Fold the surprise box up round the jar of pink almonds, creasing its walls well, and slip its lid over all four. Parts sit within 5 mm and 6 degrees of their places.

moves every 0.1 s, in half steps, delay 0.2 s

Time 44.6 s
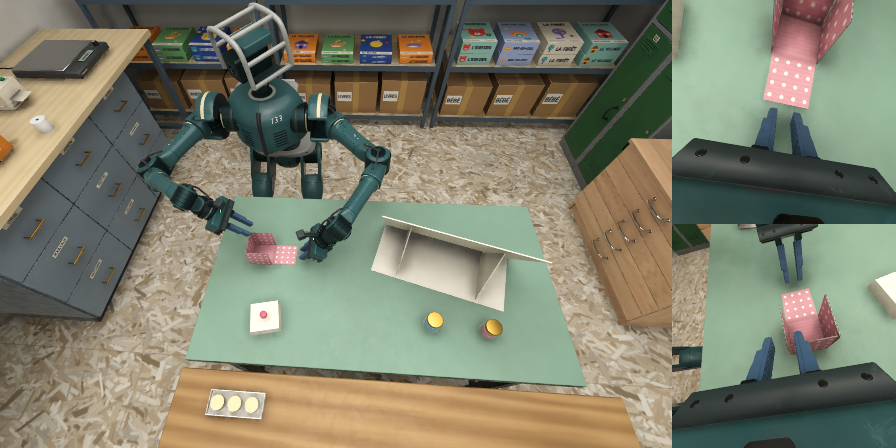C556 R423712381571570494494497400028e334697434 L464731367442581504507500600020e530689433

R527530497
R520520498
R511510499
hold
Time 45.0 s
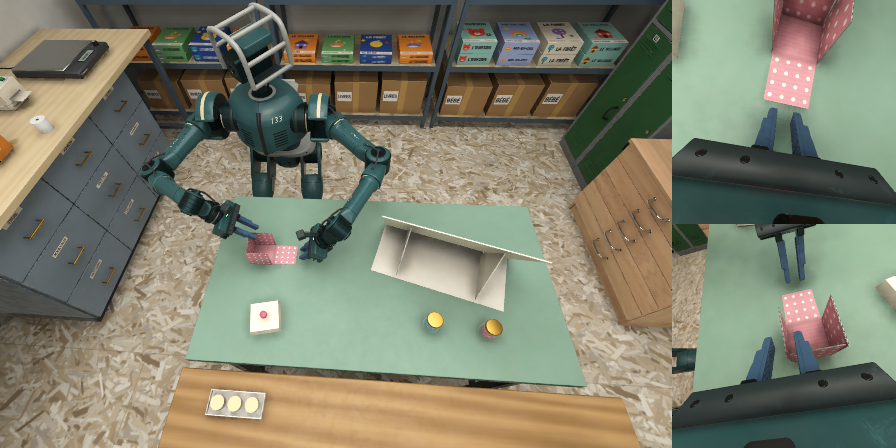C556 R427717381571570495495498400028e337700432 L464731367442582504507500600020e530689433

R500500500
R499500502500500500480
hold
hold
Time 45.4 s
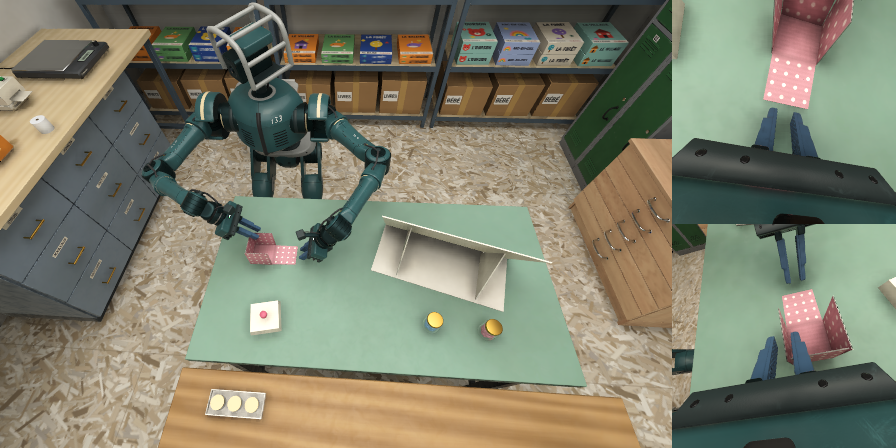C556 R428718381571570495495498400011e337700432 L464731367442582504507500600020e530689433

hold
R498500499501500498500
R493498499501500490500 L502502501499500502500
R487498500500500479500
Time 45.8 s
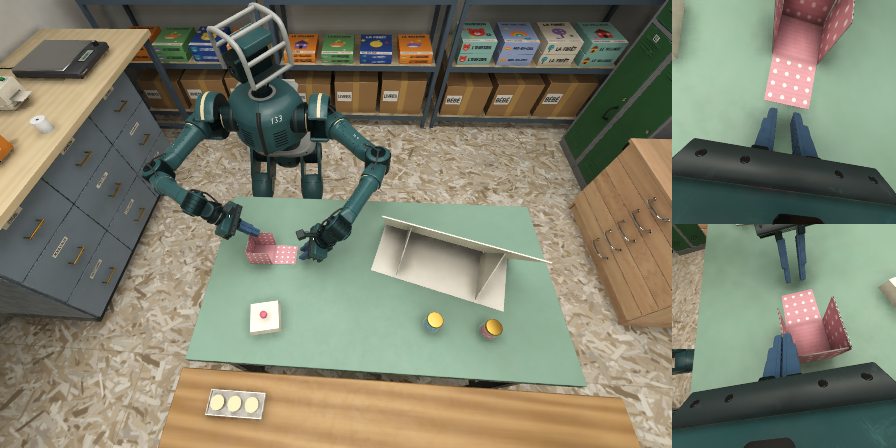C556 R428718381572570495495498400000e337700432 L464731367442581504507500600020e530689433

R483498501498500475500 L499504502
R486498501498500477500 L494506500
R492500501500500487500 L486508501
L475506502
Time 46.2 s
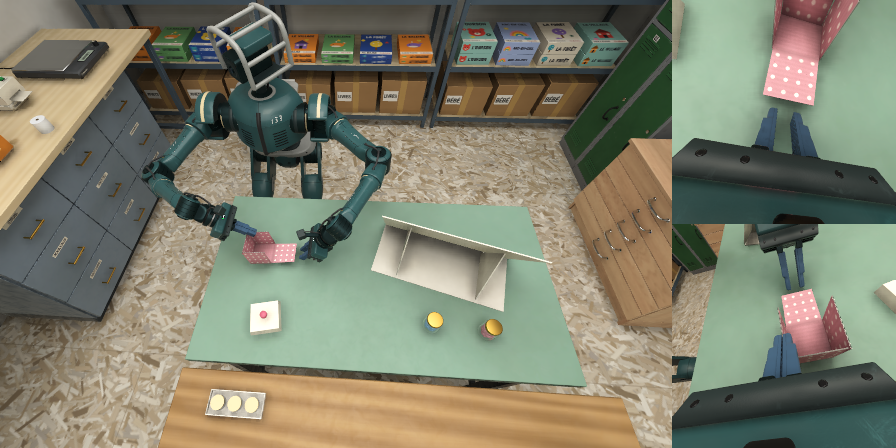C556 R425717381582557495495498400000e332707436 L464732367442581504506500600020e530690433

L475504502
R500504500500500503500 L480500502
R507504501501500511500 L486490501
R513506500500500521500 L489478501
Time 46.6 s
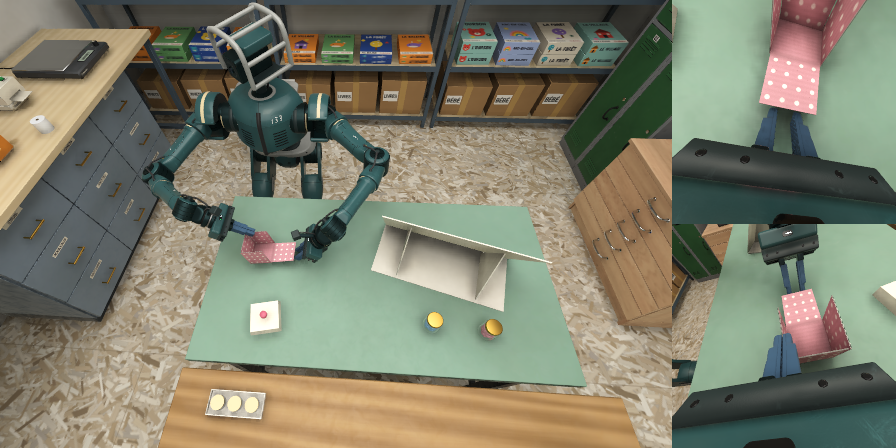C556 R424717381583556495495498400000e331708436 L459733368442581504506500600020e529690432

R516508500502500525500 L486468501
R514508499502500523500 L480462502499500502500
R508508499501500514500 L470462501499500507500
L462464502500500513500
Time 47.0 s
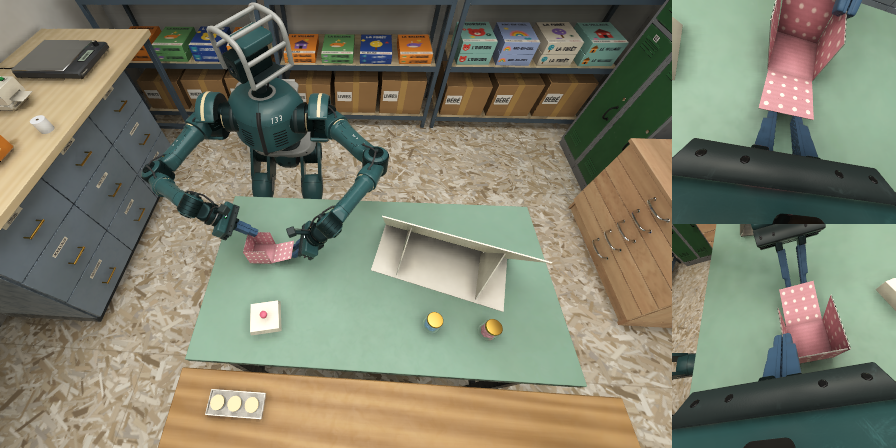C556 R427718381573568495495498400000e336701433 L456727368441581503506501600020e527688431

L456474502503500515500e490498494
L453484502501500517500e490498494
Re500496500 L452492501501500517500e488508492
L451498502501500517500
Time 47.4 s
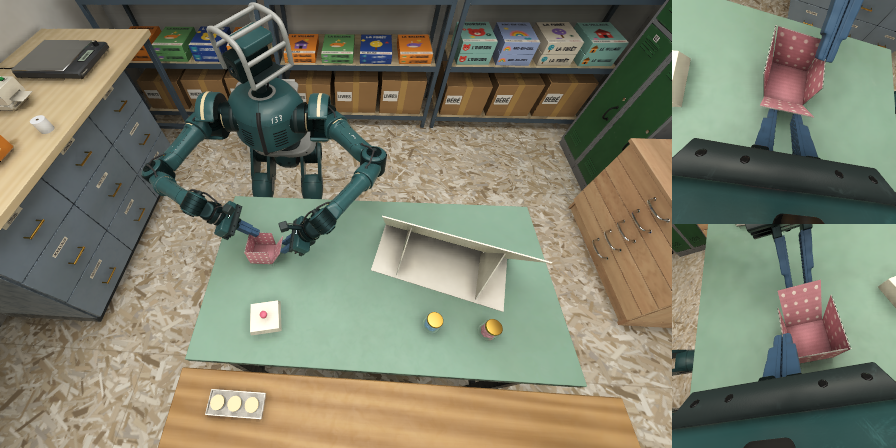C556 R427718381572569495495498400000e337701432 L447721369433574504506501600020e525687430

L451504502501500517500
L453512502500500516500
L457518500499500510500
L460520500
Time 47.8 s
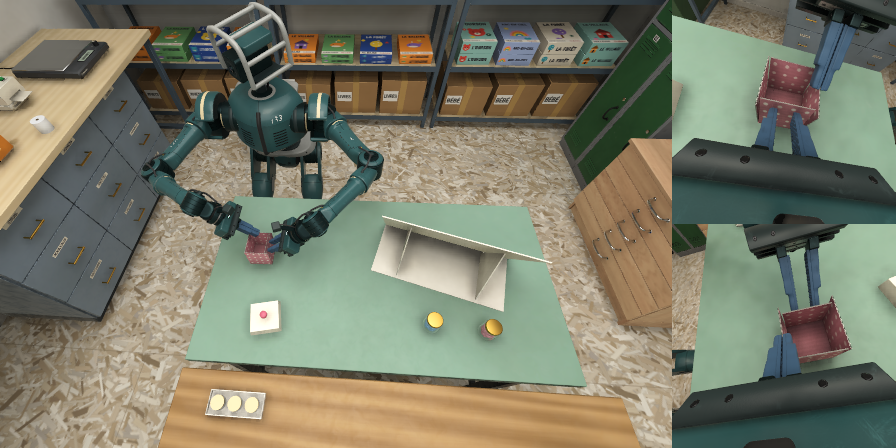C556 R427718381572569495495498400000e336700432 L437722369425566504506501600020e523691428

L469522500
L479522500
R503504500 L486520501
L490516502
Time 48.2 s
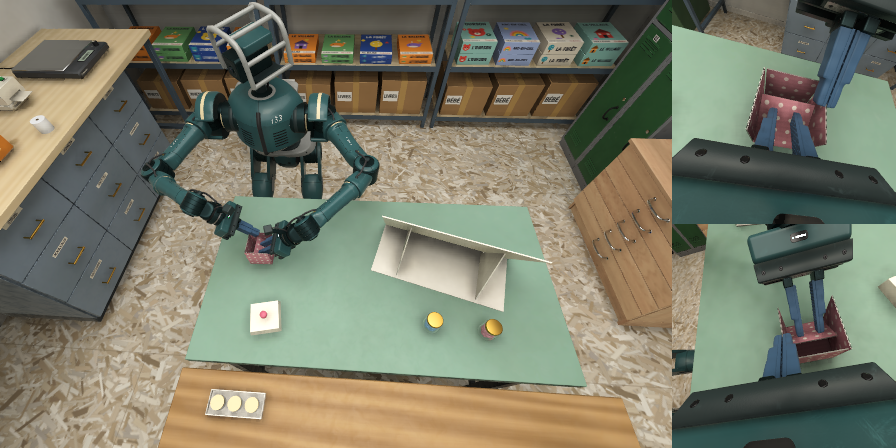C556 R427718381572569495495498400000e336700432 L430726370424565504507501600020e519694426

L492512501
L494510500
hold
hold
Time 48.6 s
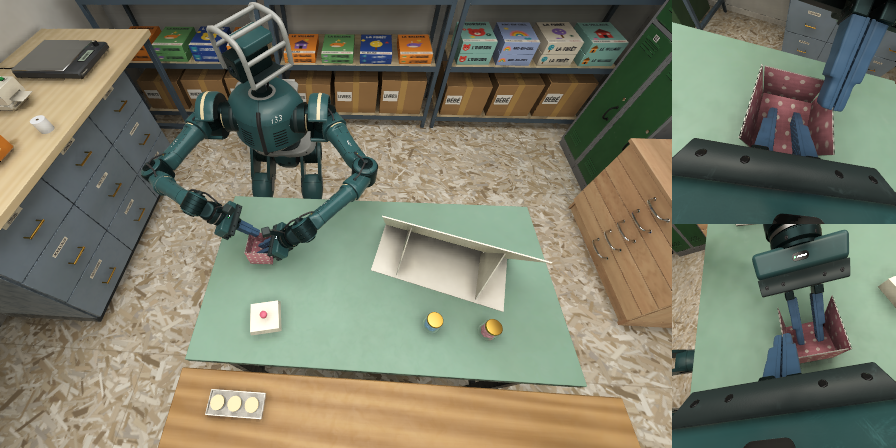C556 R428718381572570495495498400000e337700432 L428729370424565504506501600020e518695425

L500500500
hold
hold
hold
R500504500
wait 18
L500498500
L507490498
L515482497
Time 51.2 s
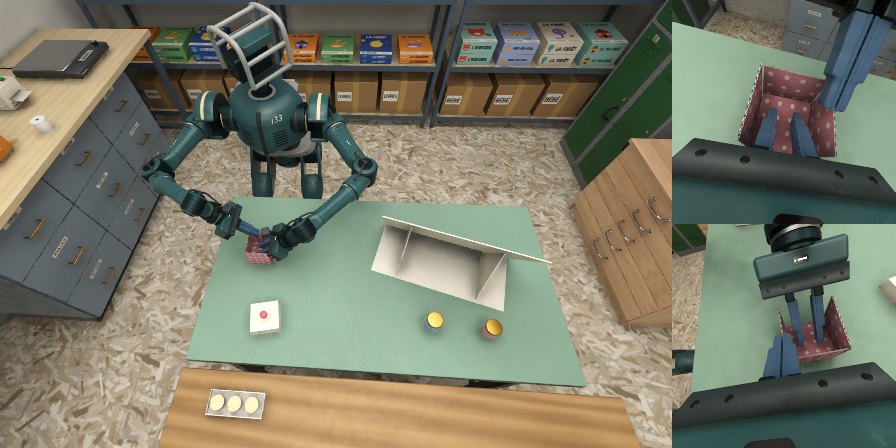C556 R428718381572570495495498400000e336700432 L428729370424565504506501600020e518695425

L520478498
L520478498
L524478500
L531480498
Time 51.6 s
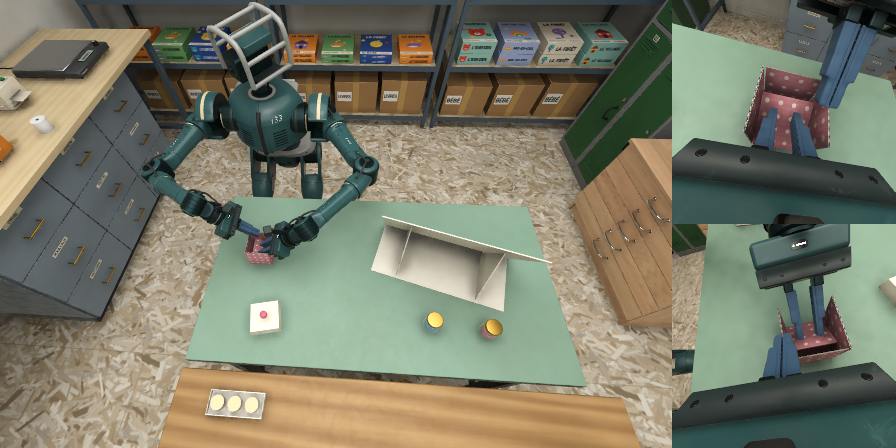C556 R428718381572570495495498400000e336700432 L431725370424565504506501600020e520693426

L537482497
L539486497
L542492497
R501504498500500500520 L541498495
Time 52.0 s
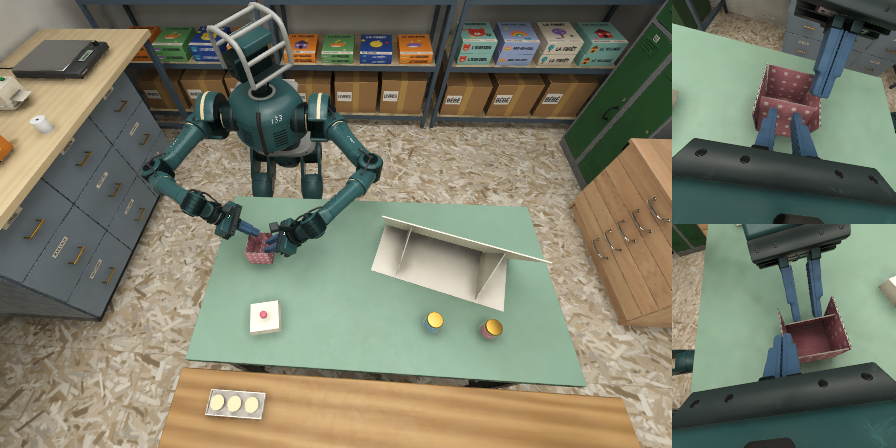C556 R428718381572570495495498400000e336700432 L438721369424565504506501600020e524692429

L527500497
hold
R500498500500500500500
hold
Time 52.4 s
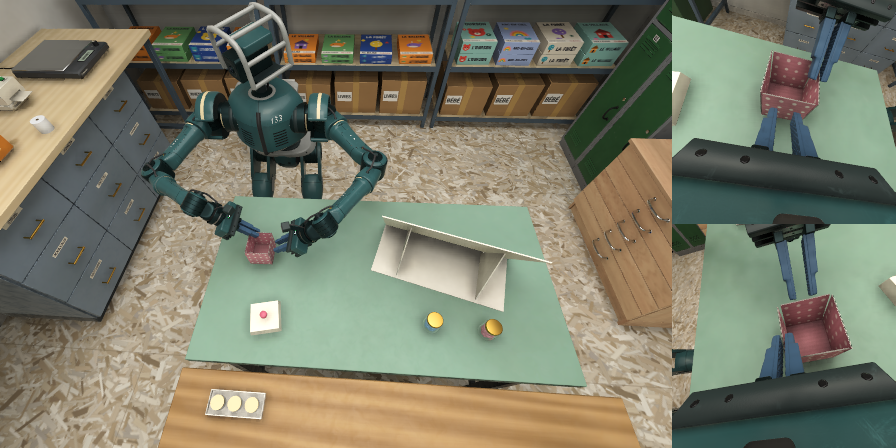C556 R428718380571570495495498400014e337700432 L445720369424565504506501600020e527692430

hold
R500500500
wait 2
R500498500 L500498500
R500492500 L500492500
R500482500e500478500 L500482500e502474501
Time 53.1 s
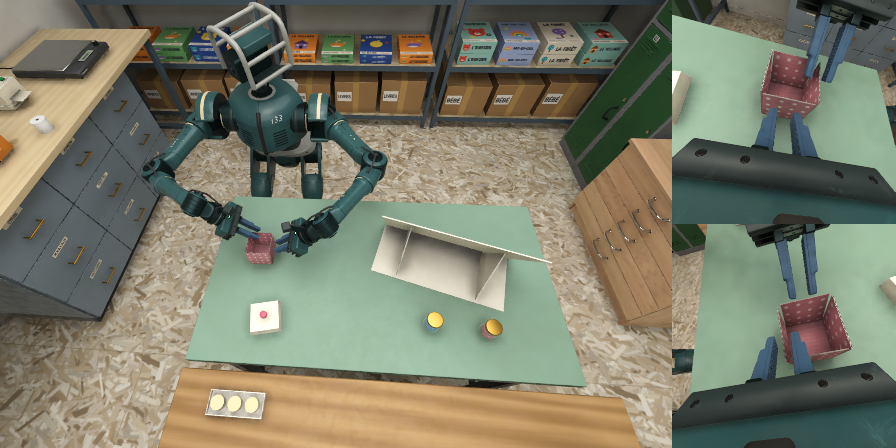C556 R428718381571570495495498400020e337700432 L445720369424565504506501600020e526692430

R500470500e500466500 L500470500e502462501
R500462500e500458500 L500460500e502456501
R500458500e500456500 L500458500e500454500
R500448500e501450498 L500448500e500450500
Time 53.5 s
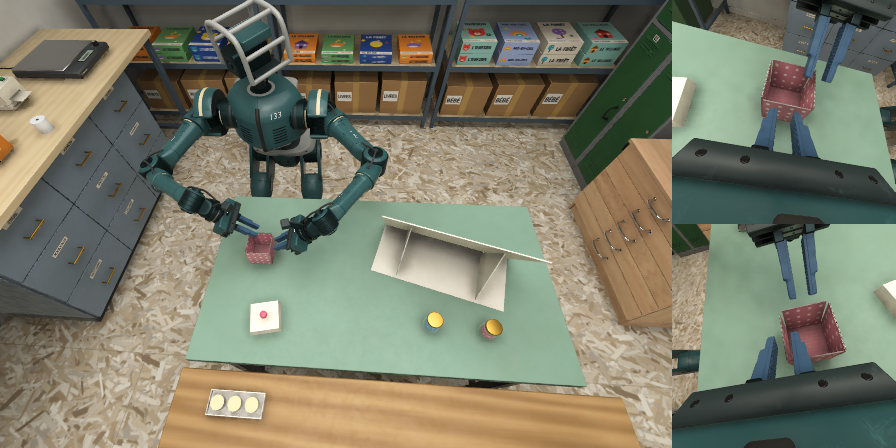C556 R428712381571570495495498400020e337693432 L445714369424565504506501600020e527685430

R499440502e501446498 L500440500e500448500
R500446500e501450498 L500446500e500452500
R500454500e501456498 L500456500e500456500
R500462500e501462498 L500464500e500462500
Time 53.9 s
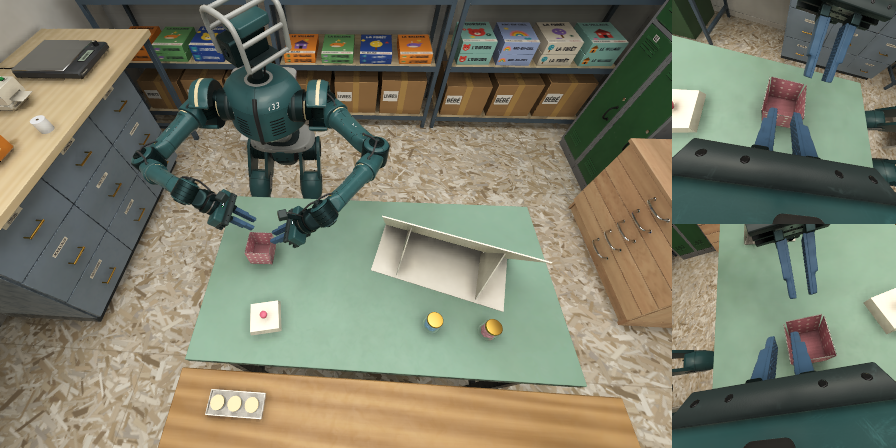C556 R428700381571570495495498400020e337682432 L445702369424565504506501600020e526674430

R500466500e500466500 L500466500e500466500
R500468500e500466500 L500466500e500466500
R500466500e500464500 L500464500e500464500
R500462500e500462500 L500462500e500462500
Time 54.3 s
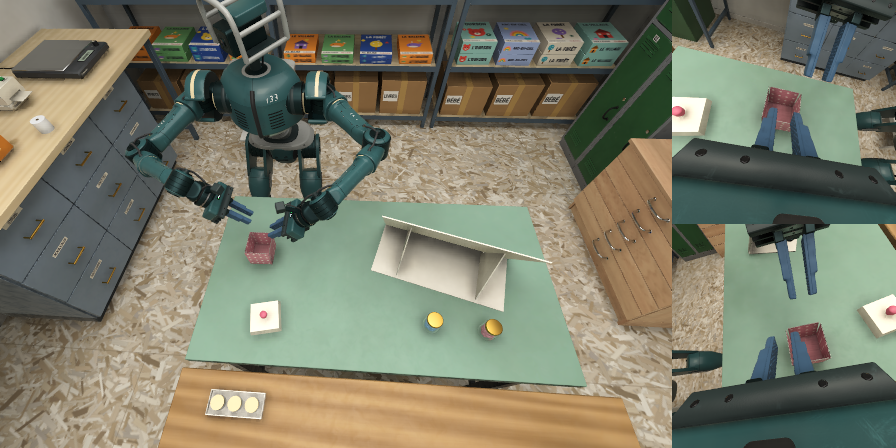C556 R428692380571570495495498400020e337675432 L445694369424565504506501600020e526667430

R500462500e500462500 L500462500e500462500
R500462500e500462500 L500462500e500462500
R500464500e500462500 L500464500e500462500
R500460500e500460500 L500462500e500462500
